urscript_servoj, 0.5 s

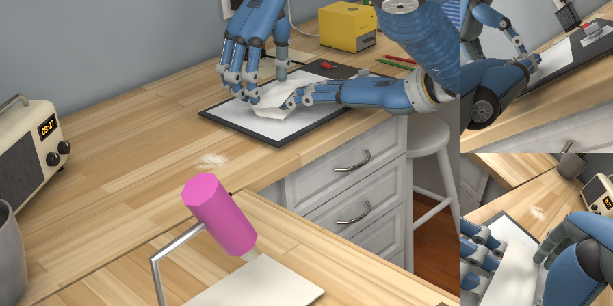R joints 131 17 0 98 -125 25 60, 706 -308 822, 0 -7 -100, 57 82 -6, 91, tips 26 17 198, 37 134 199, 7 134 199, -22 134 194. L joints 90 -11 47 108 9 77 -53, 528 -230 699, 36 -18 -91, -80 45 -40, 46, tips 93 -165 119, 47 -229 154, 8 -245 162, -31 -231 155. Torso joints 210. Camera 619 1021 1368, 13 -87 -47, -99 -8 -11
servoj([2.2786, 0.2989, -0.0086, 1.7175, -2.1869, 0.4359, 1.0427]) # right
rq_move(104) # right
set_thumb([0.026, 0.017, 0.198]) # right
set_index([0.037, 0.134, 0.199]) # right
set_middle([0.007, 0.134, 0.199]) # right
set_ring([-0.022, 0.134, 0.194]) # right
servoj([1.5636, -0.1862, 0.8174, 1.8886, 0.1590, 1.3509, -0.9167]) # left
rq_move(179) # left
set_thumb([0.093, -0.165, 0.119]) # left
set_index([0.047, -0.229, 0.154]) # left
set_middle([0.008, -0.245, 0.162]) # left
set_ring([-0.031, -0.231, 0.155]) # left
set_torso([0.210])

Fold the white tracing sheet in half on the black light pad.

servoj([2.2778, 0.2989, -0.0083, 1.7169, -2.1867, 0.4356, 1.0426]) # right
set_index([0.037, 0.134, 0.200]) # right
set_middle([0.007, 0.133, 0.199]) # right
servoj([1.5465, -0.1801, 0.8059, 1.9755, 0.1422, 1.4432, -0.9030]) # left
set_thumb([0.092, -0.165, 0.118]) # left
